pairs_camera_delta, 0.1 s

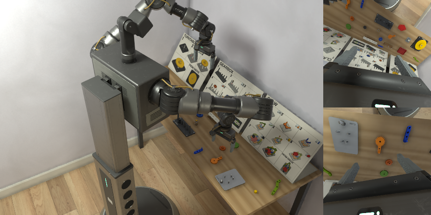R 333 202 1806, 2 77 64, -72 -43 54, 110. L 234 -251 1841, 2 77 64, -66 -47 58, 110. Base. Camera 1449, -2 -77 -64

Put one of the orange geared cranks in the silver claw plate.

R: position x=+1 y=+29 z=+29 rotation rx=+0.2 ry=+8.1 rz=+6.7 grip=-40 | L: position x=+0 y=+0 z=+0
